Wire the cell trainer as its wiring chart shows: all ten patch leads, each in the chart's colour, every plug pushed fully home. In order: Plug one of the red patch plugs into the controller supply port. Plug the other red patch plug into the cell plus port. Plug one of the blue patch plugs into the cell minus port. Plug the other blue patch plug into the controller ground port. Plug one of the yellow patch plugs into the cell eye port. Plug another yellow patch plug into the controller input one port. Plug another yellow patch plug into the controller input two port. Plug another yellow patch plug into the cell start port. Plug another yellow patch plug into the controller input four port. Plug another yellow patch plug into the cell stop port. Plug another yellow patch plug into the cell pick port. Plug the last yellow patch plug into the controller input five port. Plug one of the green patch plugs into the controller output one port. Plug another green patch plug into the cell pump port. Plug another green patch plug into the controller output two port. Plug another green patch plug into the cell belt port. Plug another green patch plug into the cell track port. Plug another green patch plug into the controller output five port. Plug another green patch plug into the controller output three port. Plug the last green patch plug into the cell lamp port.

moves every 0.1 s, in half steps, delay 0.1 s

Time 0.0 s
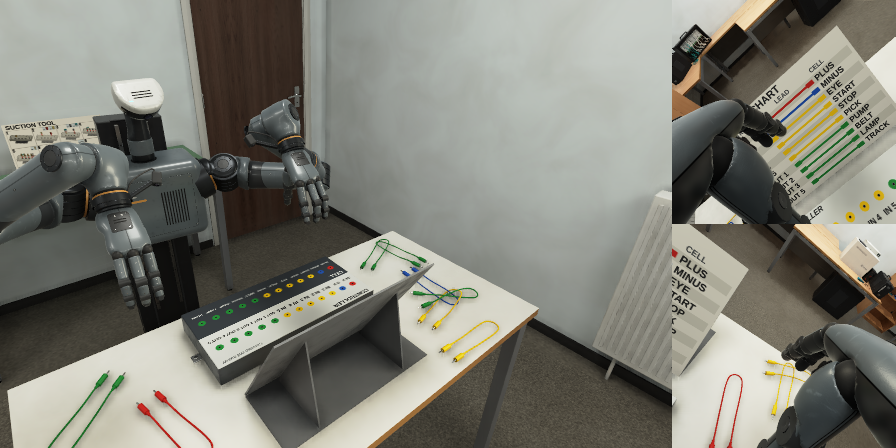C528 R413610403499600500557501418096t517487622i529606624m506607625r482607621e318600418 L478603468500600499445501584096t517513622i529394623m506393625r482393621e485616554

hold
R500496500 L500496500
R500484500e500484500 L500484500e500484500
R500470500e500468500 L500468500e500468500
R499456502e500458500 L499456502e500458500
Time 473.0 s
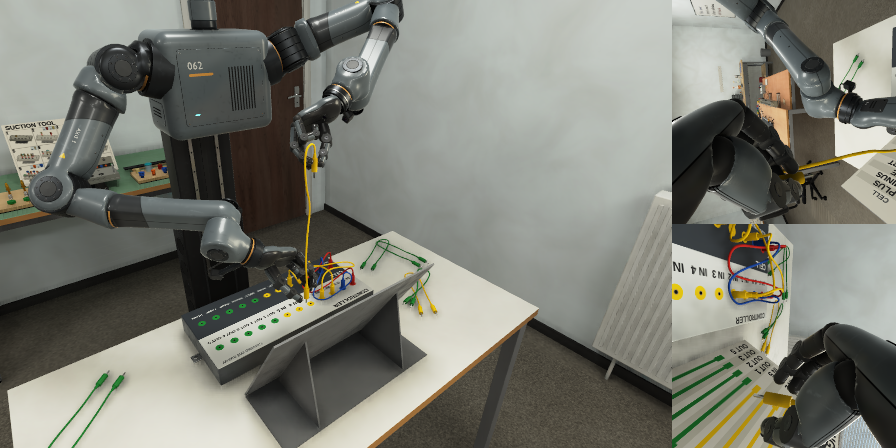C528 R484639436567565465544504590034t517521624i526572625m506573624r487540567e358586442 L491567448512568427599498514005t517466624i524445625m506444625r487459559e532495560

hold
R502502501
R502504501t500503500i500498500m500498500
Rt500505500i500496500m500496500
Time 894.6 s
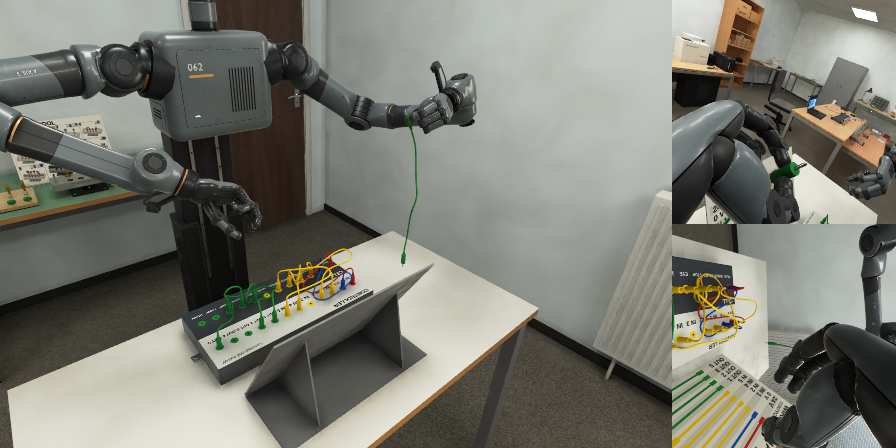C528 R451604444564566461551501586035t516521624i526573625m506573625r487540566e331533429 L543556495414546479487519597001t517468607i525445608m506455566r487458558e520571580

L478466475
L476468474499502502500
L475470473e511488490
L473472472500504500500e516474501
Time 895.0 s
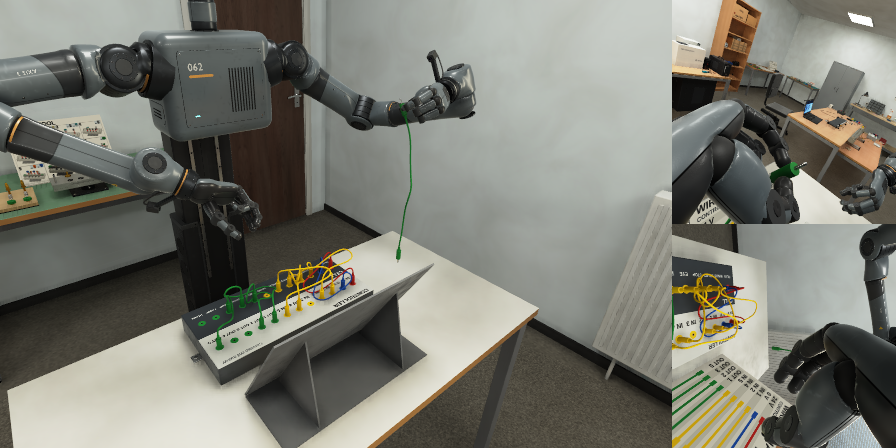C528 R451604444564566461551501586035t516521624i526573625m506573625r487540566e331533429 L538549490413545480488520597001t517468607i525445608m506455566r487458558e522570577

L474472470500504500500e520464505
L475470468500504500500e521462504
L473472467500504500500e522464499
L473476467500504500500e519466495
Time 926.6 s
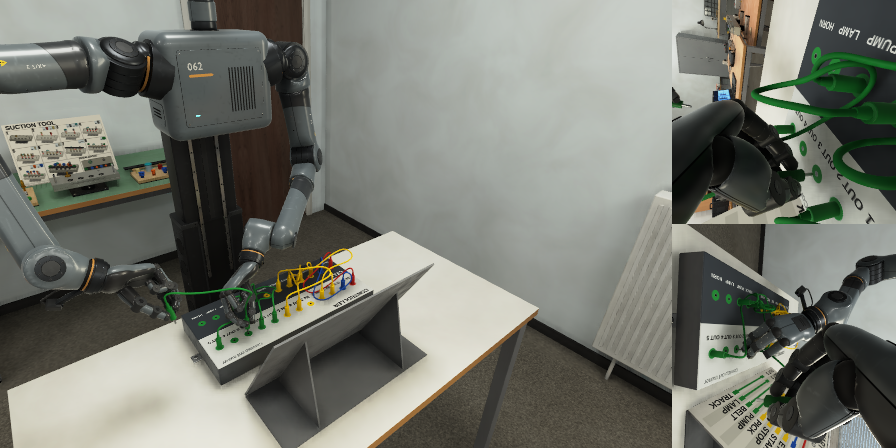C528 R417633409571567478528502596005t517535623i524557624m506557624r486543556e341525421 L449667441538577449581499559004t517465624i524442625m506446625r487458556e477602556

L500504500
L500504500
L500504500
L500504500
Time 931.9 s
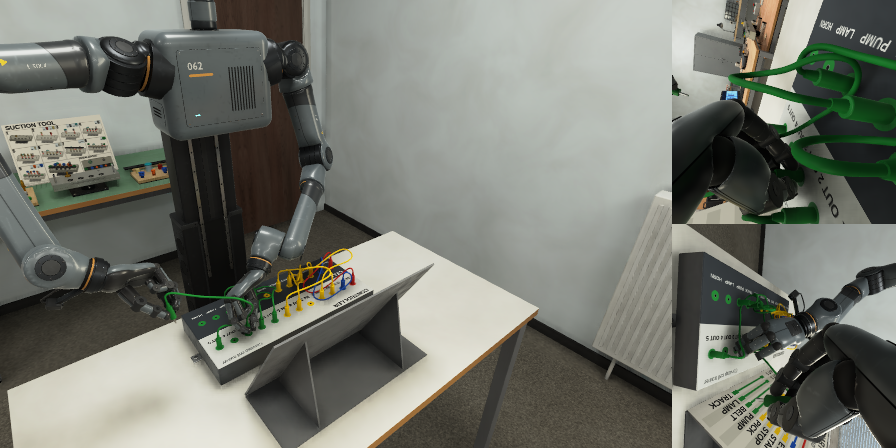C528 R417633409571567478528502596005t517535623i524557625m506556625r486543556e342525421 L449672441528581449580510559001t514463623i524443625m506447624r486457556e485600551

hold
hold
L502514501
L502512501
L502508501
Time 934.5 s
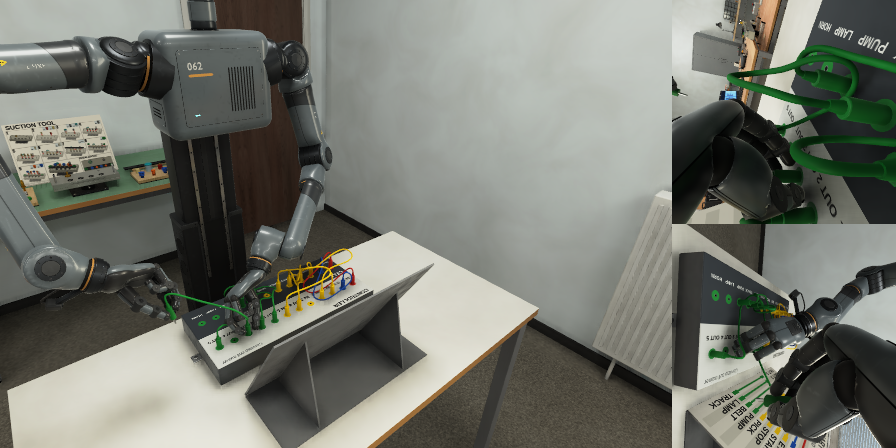C528 R417633409571567478528502596005t517535623i524557625m506556625r486543556e342525421 L449672441528582450580509559021t518472624i525435624m506433625r487460567e485600552

Li500496501m500501500
hold
hold
L498490508t498505500
L491476515
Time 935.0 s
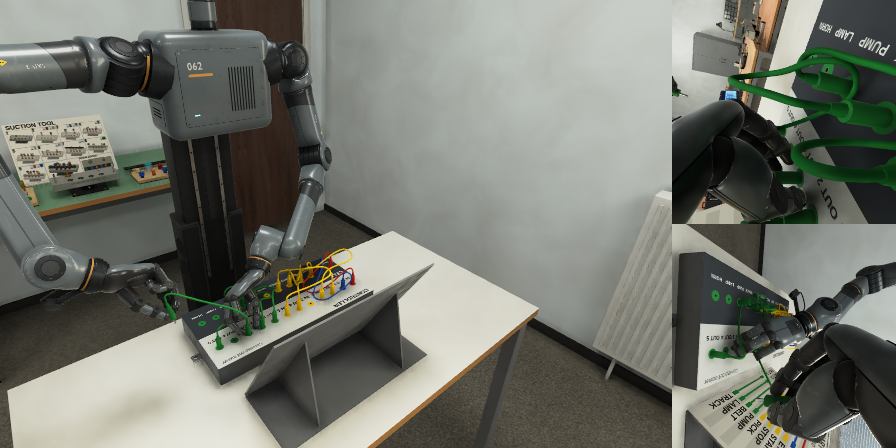C528 R417633409571567478528502596005t517535623i524557625m506556625r486543556e341525421 L449672441528582450580509559024t517474624i525434625m506434625r487460567e485600552

L490466517t498503500i500501500
L492460516t499501499i500502499e488502530
L492460514498502496500t500498499
L493460512496504495500t501495500
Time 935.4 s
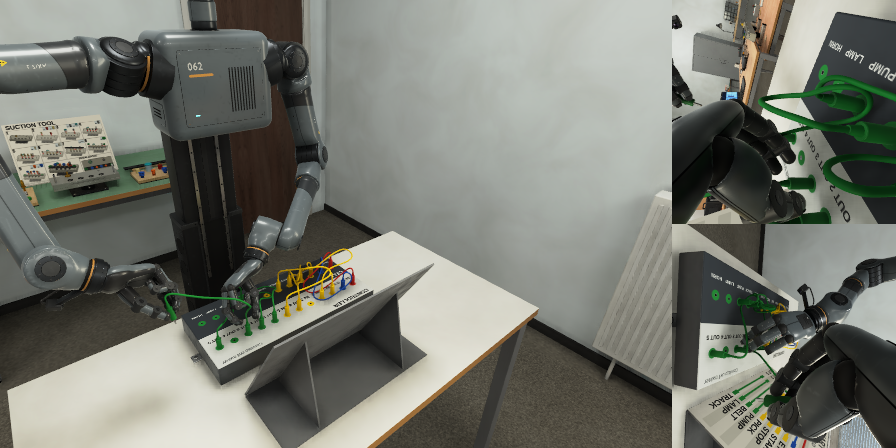C528 R417633409571567478528502596005t517535623i524557625m506556625r486543556e342525421 L447665445528582450580509559028t515478624i525433625m506434625r487460567e481601559

L494460510498504496500t501495500
L495460509498502496500
L498460508496502495500e496498518
R501500503 L500462507497504493500
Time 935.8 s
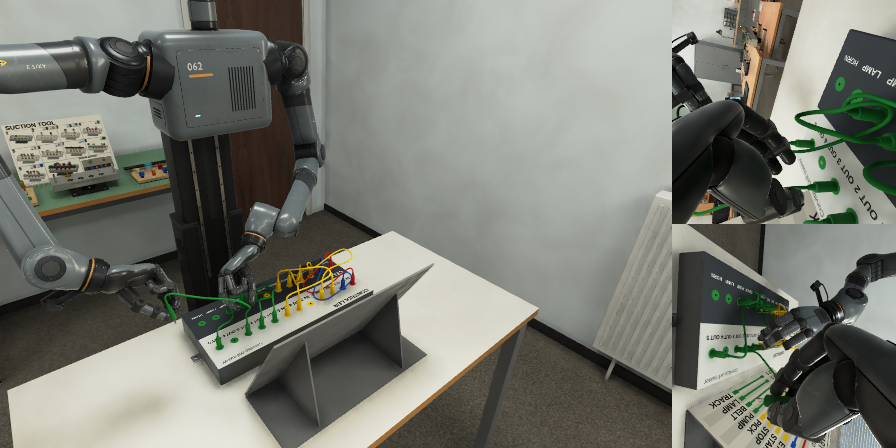C528 R417633409571567478528502596005t517535623i524557625m506556625r486543556e342525421 L446656447530579447582508557023t516473624i525434625m506434625r487460567e479601565

R501502514502502504500 L504462509497506493500
R500506526503502507500 L509460515495506492500
R501510540503502511500 L516452524494510491500
R503512549503504514500 L522446532493512489500e547482531
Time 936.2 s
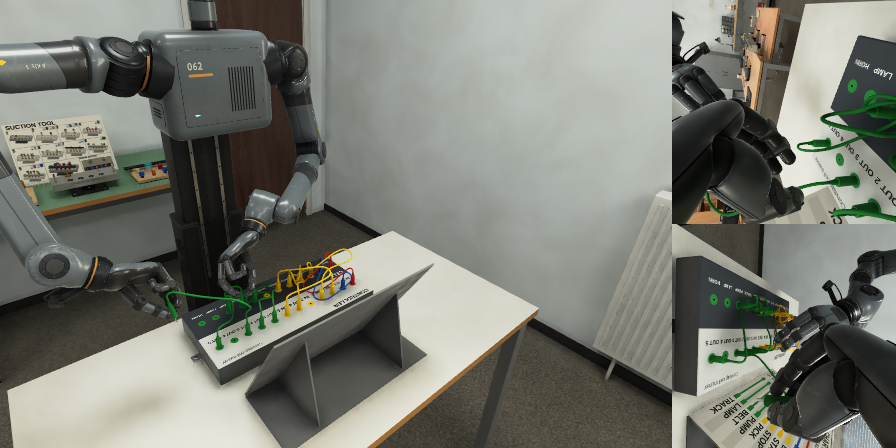C528 R417634411569569478529501596005t517535623i524557625m506556625r486543556e341524421 L447648449531576443584505554023t516473624i525434624m506434625r487460567e480600569

R505514553505506515500 L530446539490514487500
R506516551505506515500 L536454545490516487500
R507518549505504515500 L542464547494514491500
R507518549504504512500 L545474549498512496500
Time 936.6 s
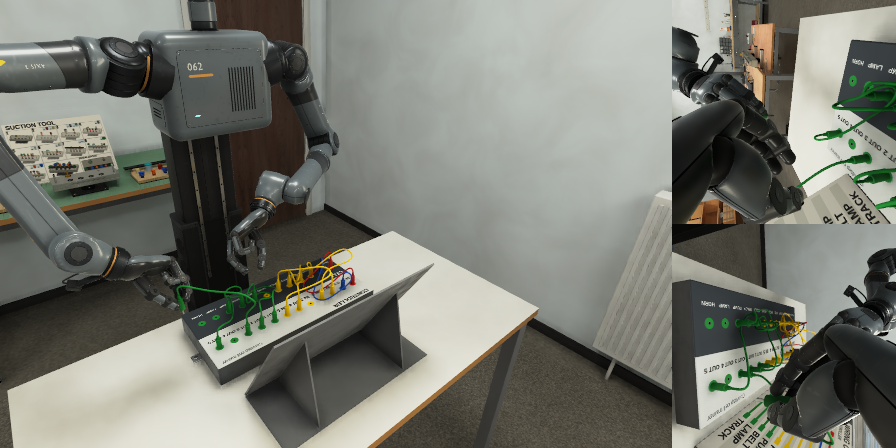C528 R418637422561576478532502595005t517535623i524557625m506556625r486543556e340524422 L453636457532569435590500544023t516473624i525434625m506434625r487460567e492594577

R509518550502502508500 L550480549498512499500e584432531
R509518550 L550484549500510500500
R510520548 L544488546500510500500
R510520548500502500500 L539492540500508500500e565426509
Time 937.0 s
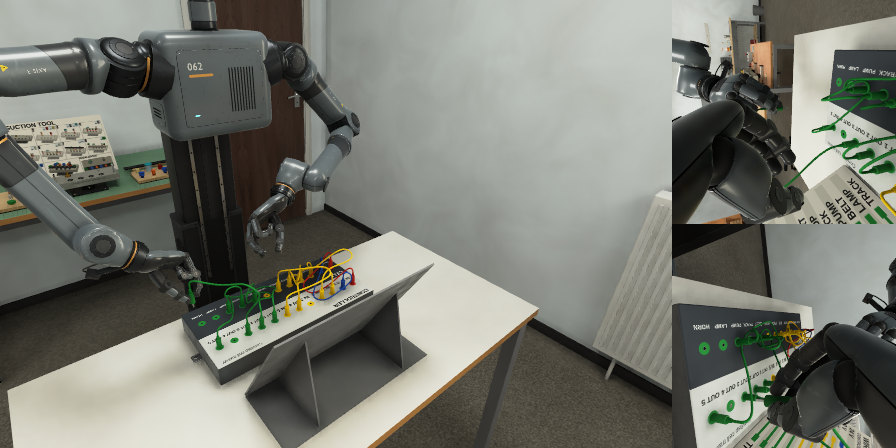C528 R420641433555580479534502594005t517535623i524557625m506556624r486543556e341527421 L463631468527568432593499536023t516473624i525434625m506434625r487460567e509580584

R511518547 L529496529500506500500
R511518547 L521498520
R513520543 L511500509
R512526542500502500500
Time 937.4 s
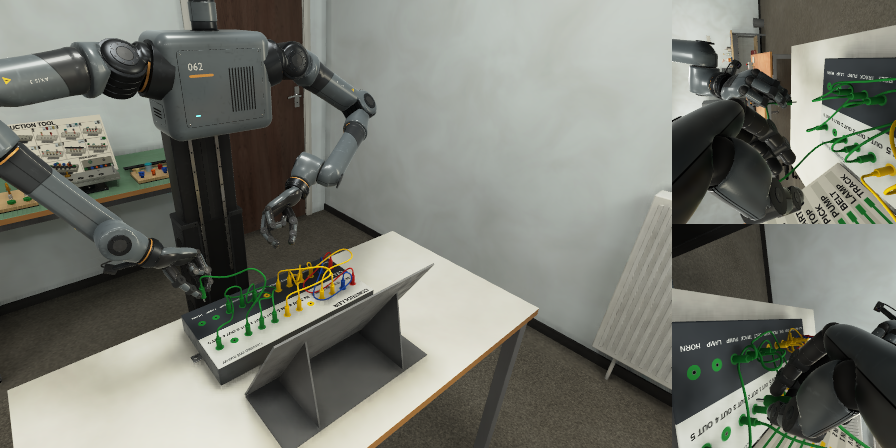C528 R422646443555580478534502594005t517535623i524557625m506556624r486543556e340534422 L470630475524568430595499532023t516473624i525434625m506434625r487460567e520567586

R507534537
R503542530
R502546520
R500546512
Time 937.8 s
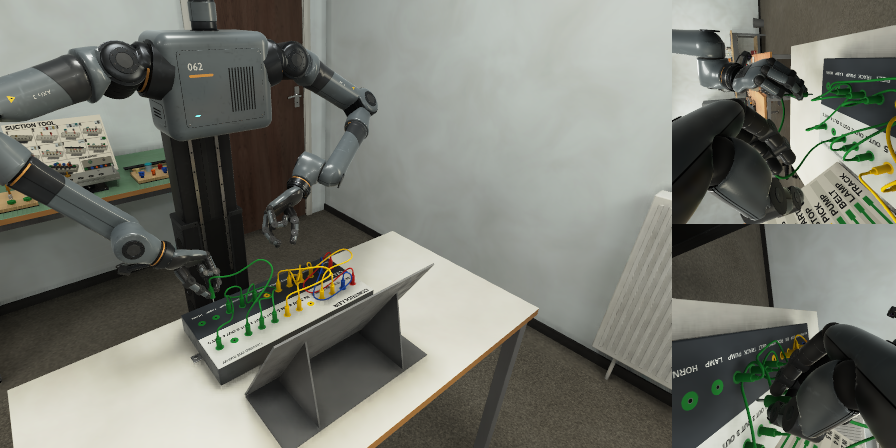C528 R424653451555580478535502594005t517535623i524557625m506556624r486543556e338544425 L470630475524568430595499532023t516473624i525434625m506434625r487460567e520566586

R499544506
R498536503
R498528503
R498520503
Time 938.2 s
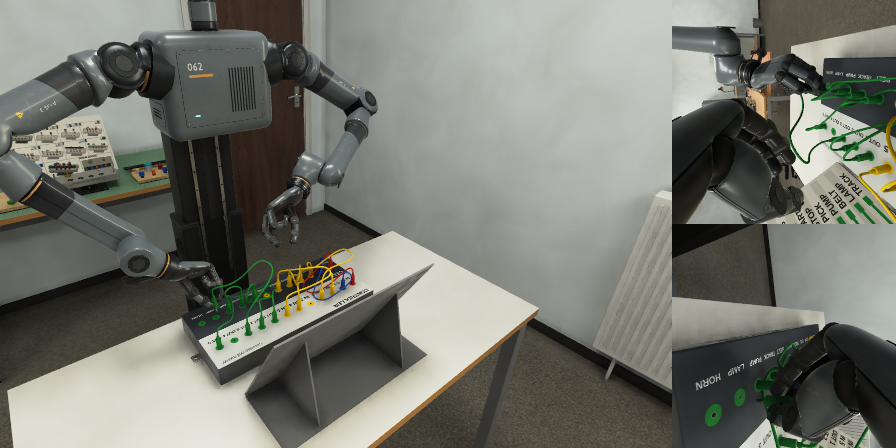C528 R424662453555580478535502594005t517535623i524557625m506556624r486543556e340553427 L470630475524568430595499532023t516473624i525434625m506434625r487460567e520566586

hold
R500502500
hold
hold
R498500499501500506500
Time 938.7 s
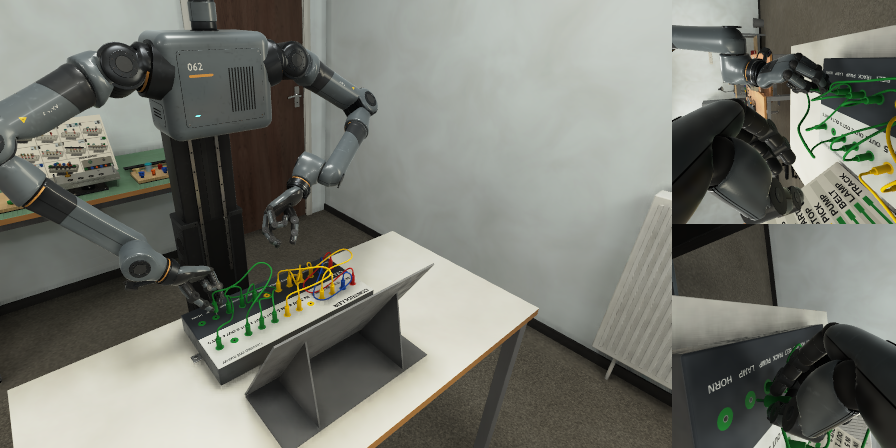C528 R424665453555580478535502594005t517535623i524557625m506556624r486543556e340555427 L470630475524568430595499532023t516473624i525434625m506434625r487460567e520566586

R498500499502500508500
R499500497501498510500
R498502499501498510500
R501502498500500507500
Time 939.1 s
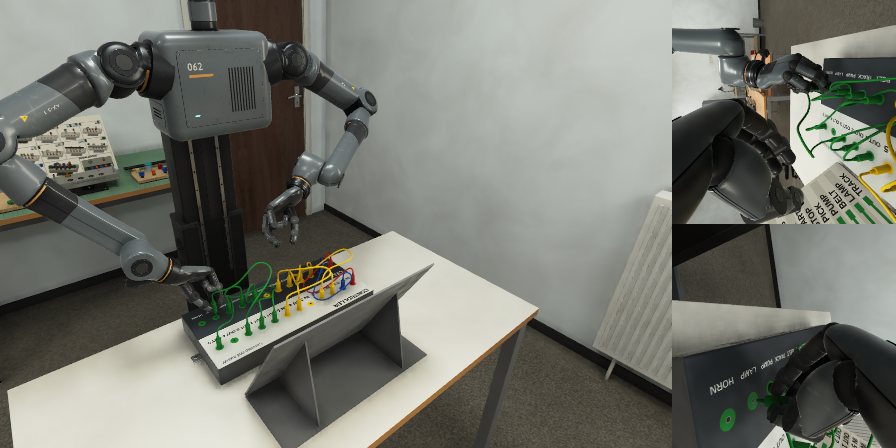C528 R423665453551583479535503594005t517535623i524557625m506556624r486543556e342553425 L470630475524568430595499532023t516473624i525434625m506434625r487460567e520566586

R500500500
hold
hold
R500502500
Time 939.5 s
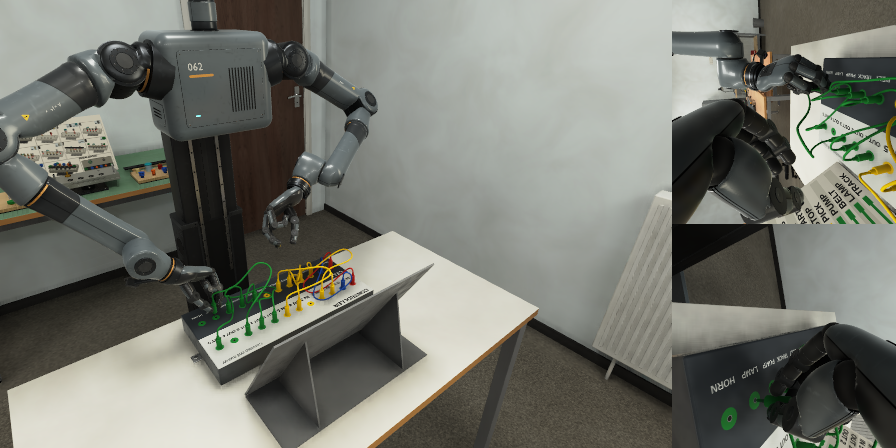C528 R423665453548585479534504594005t517535623i524557625m506556624r486543556e344553424 L470630475524568430595499532023t516473624i525434625m506434625r487460567e520566586

R503504499
hold
R503502499
hold
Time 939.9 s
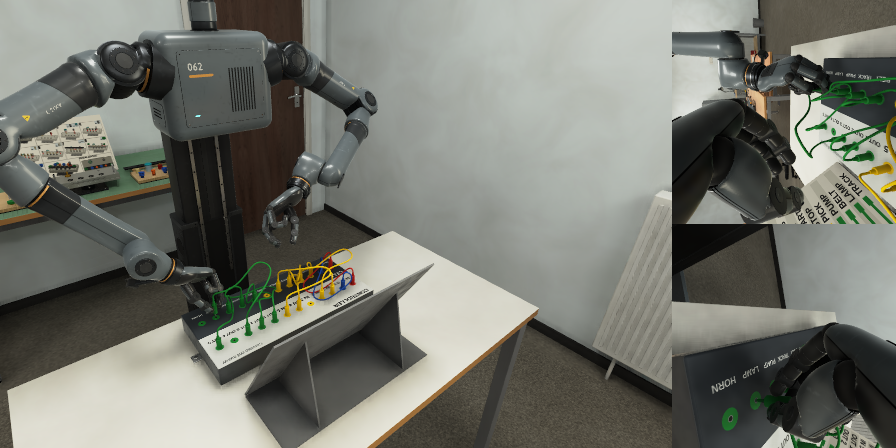C528 R424666453548585479534504594005t517535623i524557625m506556624r486543556e344553424 L470630475524568430595499532023t516473624i525434625m506434625r487460567e520566586

R500504500
R500504500
R500506500
R500506500
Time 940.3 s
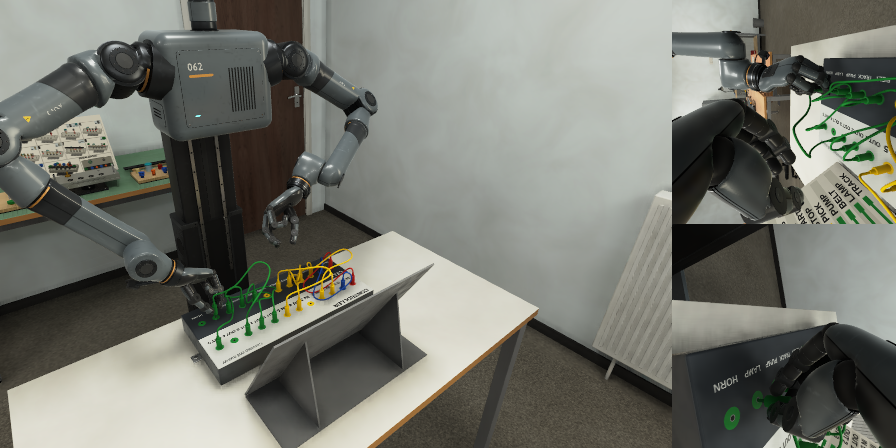C528 R424667453548585479534504594005t517535623i524557625m506556624r486543556e344554424 L470630475524568430595499532023t516473624i525434625m506434625r487460567e520566586

R500506500
hold
hold
hold
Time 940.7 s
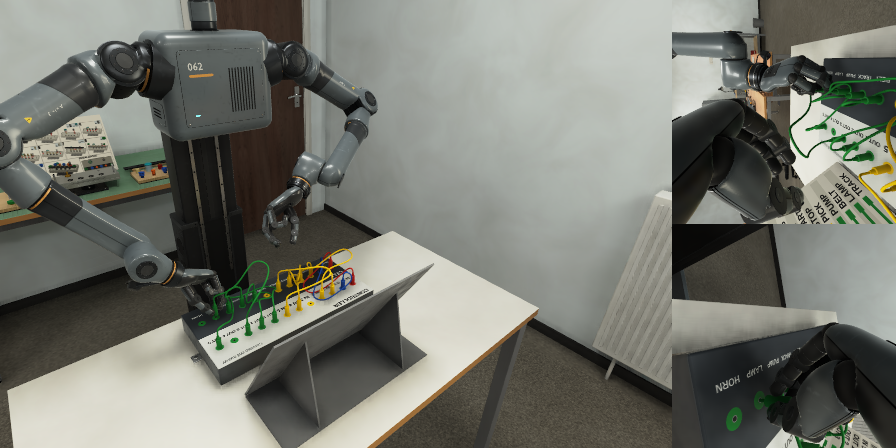C528 R424667453548585479534504594005t517535623i524557625m506556624r486543556e345555424 L470630475524568430595499532023t516473624i525434625m506434625r487460567e520566586

Rt500510497
hold
Rt500515495i500494498m500493497r500500501
Rt502523491i499490497m500489495
Rt503525489i499489496m500487493
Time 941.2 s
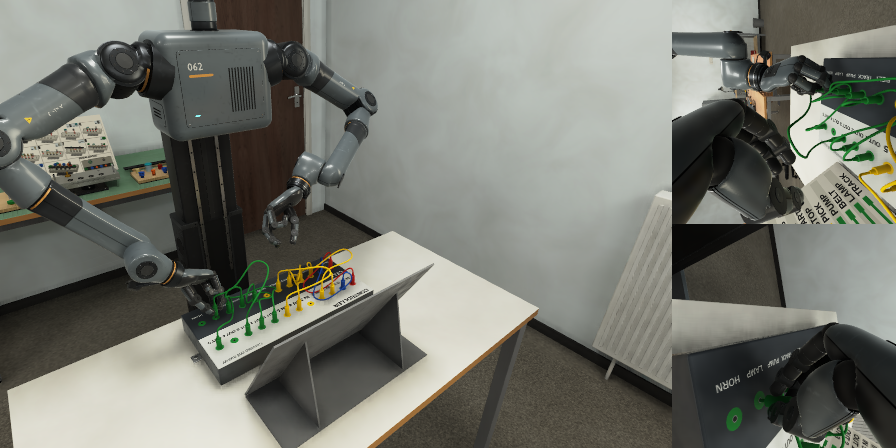C528 R424668453548585479534504594004t516536623i524557625m506556624r486543557e345555424 L470630475524568430595499532023t516473624i525434625m506434625r487460567e520566586

Rt503524490i499487495m500487494
R500504500r500500499
R501506498
R501508498
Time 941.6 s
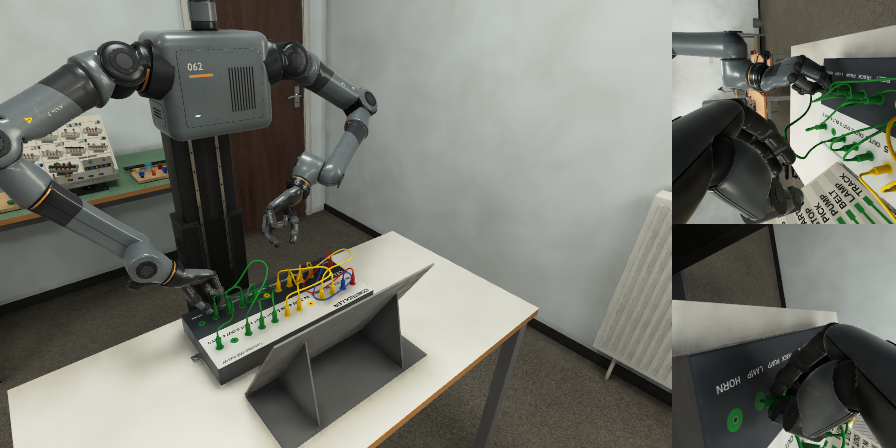C528 R424668453548585479534504594003t516537623i524556625m506556625r486543557e345555424 L470630475524568430595499532023t516473624i525434625m506434625r487460567e520566586

R501508498
R500508500
R500508500
R501510498
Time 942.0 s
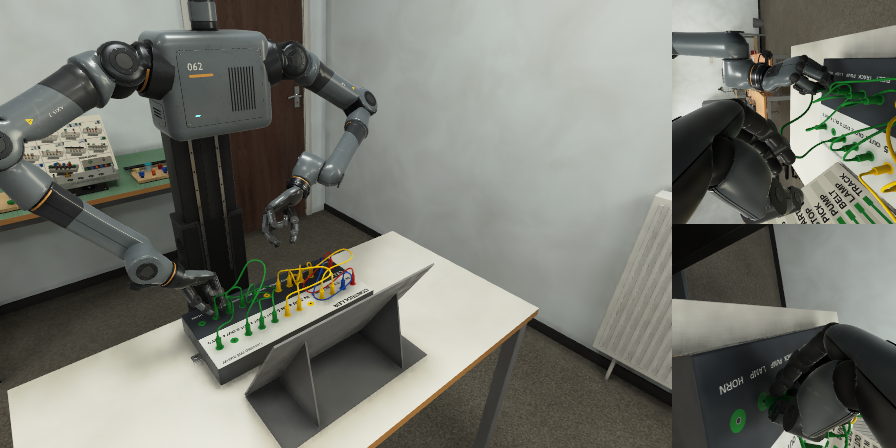C528 R424669453549585479534504594003t516537623i524555624m506556625r486543556e345555424 L470630475524568430595499532023t516473624i525434625m506434625r487460567e520566586

R501512498
R501514498
R501516498
R501516498
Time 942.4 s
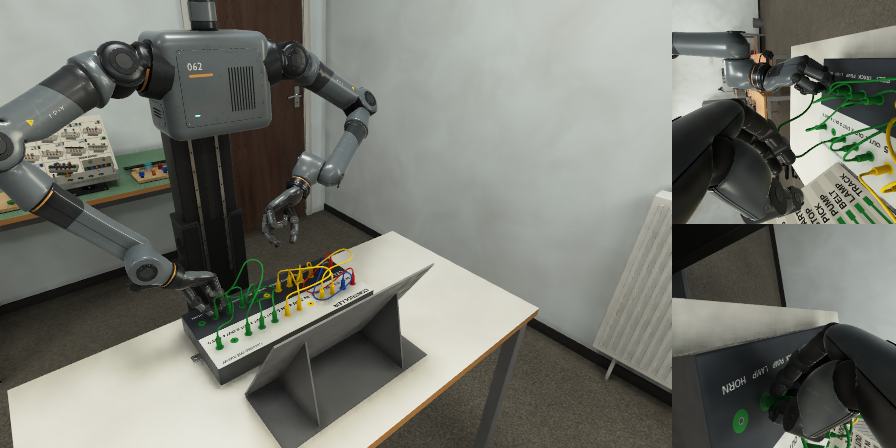C528 R424670453549585479535504594003t516537623i524555624m506556625r486543556e345556425 L470630475524568430595499532023t516473624i525434625m506434625r487460567e520566586

R501514498
hold
R501512498
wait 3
R501508498
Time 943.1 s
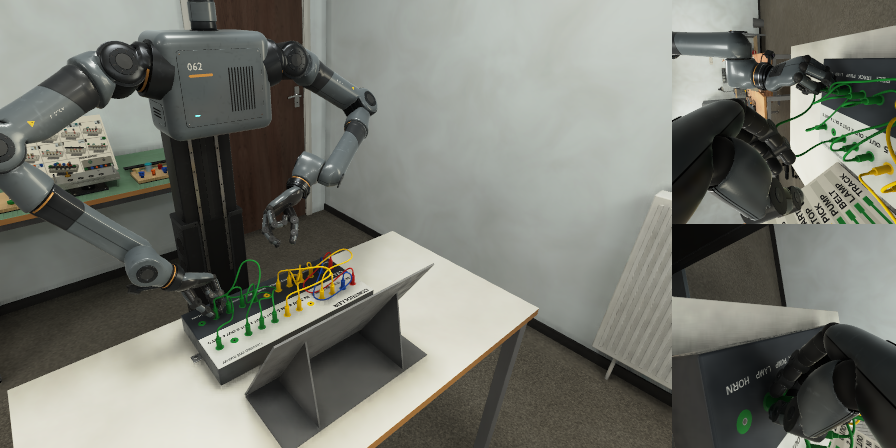C528 R424670453549585479535504594003t516537623i524555624m506556625r486543556e345557425 L470630476524568430595499532023t516473624i525434625m506434625r487460567e520566586

hold
R502506497
R501504498
R501504498t504524490i499488495
Rt503516494i499493497m500492496r500499502
Rt501502499i500503500m500502499r500497506
Rt501492501i501510501m500509500r500499506
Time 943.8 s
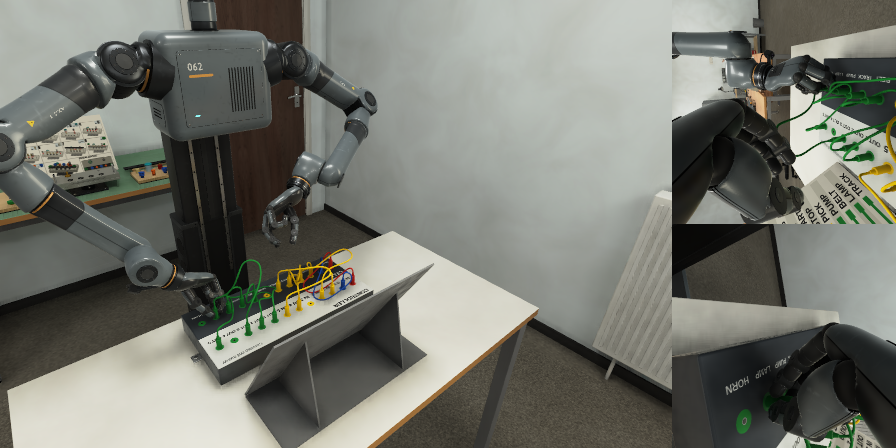C528 R424670453548585479534504594003t516537623i524555624m506556625r486543556e345556425 L470630475524568430595499532023t516473624i525434625m506434625r487460567e520566586

Rt501490501i501511500m500510500r500499506
Rt500489501i501510500m500509500r500500508
R502502501t500495500i501510500m500504500r500499507
Rt500499500i501508501m500501500r500500506
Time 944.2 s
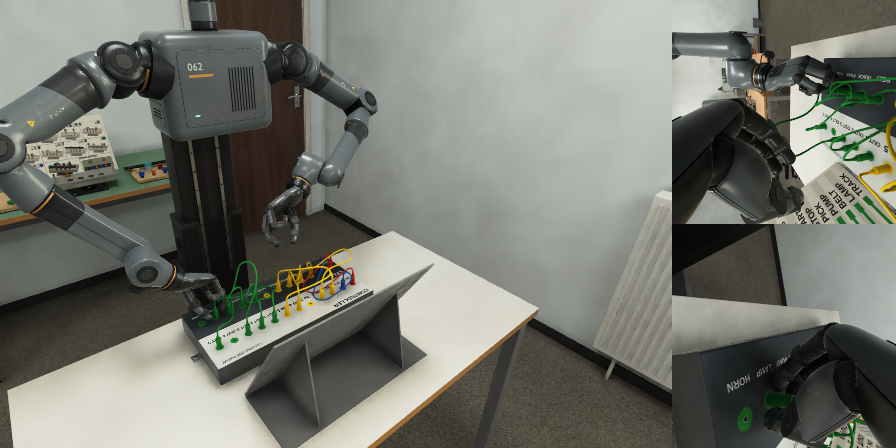C528 R424670453548585479535504594021t517528624i525563624m506566625r487540565e345557425 L470630475524568430595499532023t516473624i525434625m506434625r487460567e520566586

Rt500501500i501507501m500499500
hold
Ri500505502r500501500
hold
Rr500500499
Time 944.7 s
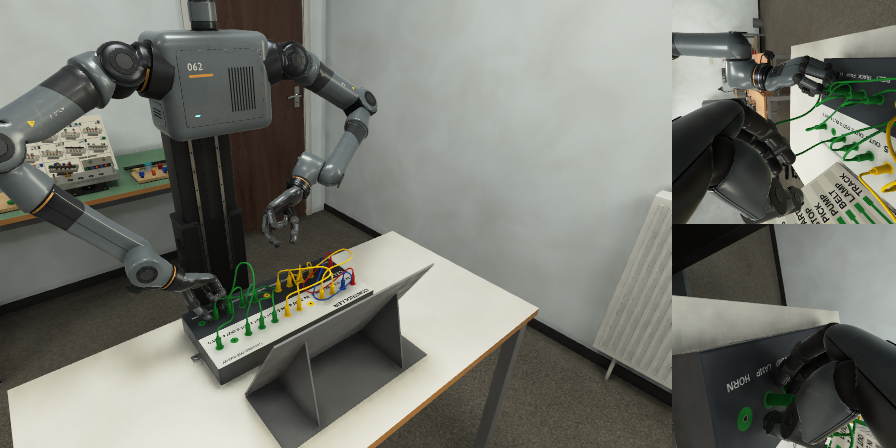C528 R424670453548585479535504594024t517527624i525567624m506567624r487540569e345556424 L470630475524568430595499532023t516473624i525434625m506434625r487460567e520566586

Rr500500499
Ri500504501r500500499
Rr500500499
Rr500500499
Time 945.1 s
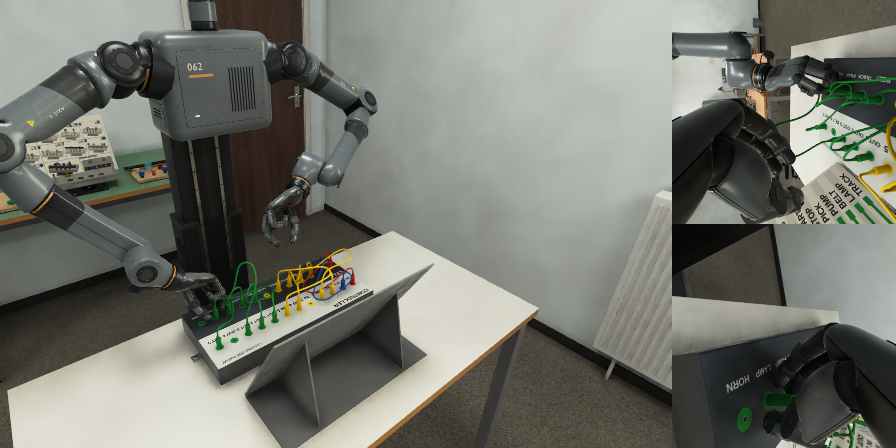C528 R424670453548585479534504594024t517527624i525567624m506567624r487540568e345556424 L470630475524568430595499532023t516473624i525434625m506434625r487460567e520566586

Rr500500499
R499498502 L503500502
R490484505 L510498506500502500500
R483472508498500499500i500501501 L516496512
